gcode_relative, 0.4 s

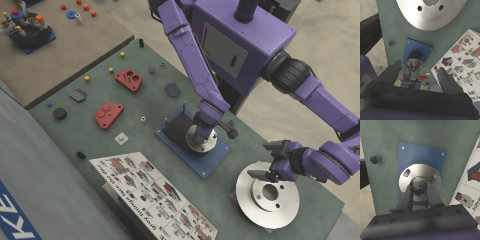R 376 158 141, 0 0 -100, 94 35 0, 37. L 355 355 254, 8 -46 -88, 98 18 0, 94. Base. Camera 676 293 888, -34 -28 -90, -71 70 5

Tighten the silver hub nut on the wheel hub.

T1 G91 G1 X-0.3 Y-0.1 Z-0.5 A0.0 B0.0 C25.5 S36.6
